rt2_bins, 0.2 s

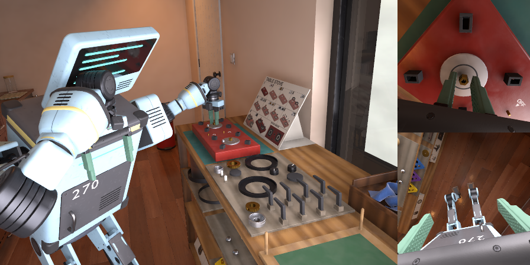R 292 -65 1150, 0 0 -100, 0 -100 0, 110. L 12 792 974, 0 0 -100, 100 -8 0, 25. Base. Camera 929 -491 1479, -59 74 -33, 79 60 -8

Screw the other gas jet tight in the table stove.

0 128 128 128 128 128 128 0 129 128 128 128 128 128 209 128 128 128
